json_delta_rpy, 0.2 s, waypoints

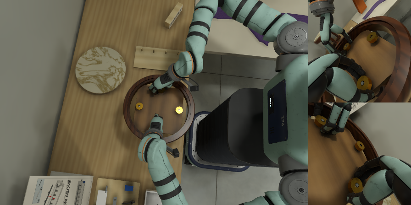R 472 -87 985, -1 0 -100, 93 36 -1, 32, tips 11 17 105, 21 61 105, 5 62 105. L 471 67 985, 0 2 -100, -3 100 2, 31, tips 14 -17 105, 20 -60 105, 6 -61 105. Base. Camera 484 191 1841, 1 -25 -97, -99 -11 2

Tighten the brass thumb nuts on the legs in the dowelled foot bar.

{"right": {"position": {"x": 0.9, "y": -0.4, "z": 0.3}, "rotation": {"roll": 0.3, "pitch": -0.3, "yaw": 25.2}, "grip": 0.46, "thumb": {"thumb_x": 0.6, "thumb_y": -3.0, "thumb_z": -0.5}, "index": {"index_x": -1.0, "index_y": 1.8, "index_z": 0.0}, "middle": {"middle_x": 0.0, "middle_y": 2.2, "middle_z": 0.0}}, "left": {"position": {"x": -0.6, "y": 0.2, "z": 0.5}, "rotation": {"roll": -0.6, "pitch": 0.0, "yaw": 25.0}, "grip": 0.45, "thumb": {"thumb_x": -1.0, "thumb_y": 2.0, "thumb_z": -0.1}, "index": {"index_x": 0.0, "index_y": -2.3, "index_z": 0.0}, "middle": {"middle_x": 0.0, "middle_y": -2.3, "middle_z": 0.0}}, "base": {"forward": 0.0, "left": 0.1, "turn_left": 0.0}}
